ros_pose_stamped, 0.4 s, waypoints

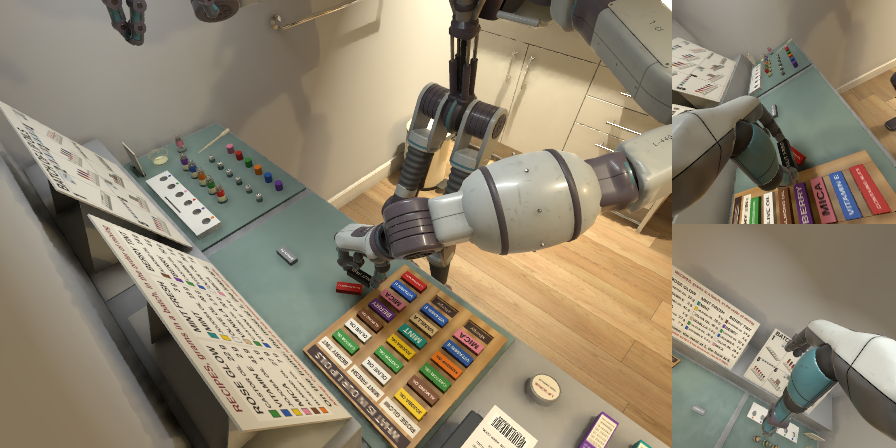R 696 -121 547, 0 0 -100, 100 0 0, 119, tips 21 -13 152, 30 130 154, 6 130 155. L 612 217 91, 2 0 -100, -10 99 -1, 33, tips 22 -21 153, 22 -94 154, 9 -55 79. Camera 1001 578 782, -47 -52 -71, -71 70 -4
right_pose: {position: {x: 0.6964, y: -0.1207, z: 0.5469}, orientation: {x: -0.707, y: -0.707, z: 0.000, w: 0.001}}
right_gripper: {position: 0.1190}
right_thumb: {thumb_x: 0.0213, thumb_y: -0.0135, thumb_z: 0.1519}
right_index: {index_x: 0.0300, index_y: 0.1296, index_z: 0.1536}
right_middle: {middle_x: 0.0057, middle_y: 0.1303, middle_z: 0.1545}
left_pose: {position: {x: 0.6119, y: 0.2168, z: 0.0909}, orientation: {x: -0.052, y: 0.999, z: -0.002, w: 0.008}}
left_gripper: {position: 0.0332}
left_thumb: {thumb_x: 0.0220, thumb_y: -0.0210, thumb_z: 0.1529}
left_index: {index_x: 0.0218, index_y: -0.0938, index_z: 0.1545}
left_middle: {middle_x: 0.0089, middle_y: -0.0554, middle_z: 0.0786}

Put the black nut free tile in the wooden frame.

right_pose: {position: {x: 0.6964, y: -0.1210, z: 0.5467}, orientation: {x: -0.707, y: -0.707, z: 0.000, w: 0.001}}
left_pose: {position: {x: 0.5364, y: 0.3446, z: 0.0878}, orientation: {x: 0.003, y: 1.000, z: -0.002, w: -0.001}}
left_gripper: {position: 0.0189}
left_thumb: {thumb_x: 0.0233, thumb_y: -0.0358, thumb_z: 0.1509}
left_index: {index_x: 0.0236, index_y: -0.0792, index_z: 0.1525}
left_middle: {middle_x: 0.0089, middle_y: -0.0554, middle_z: 0.0787}
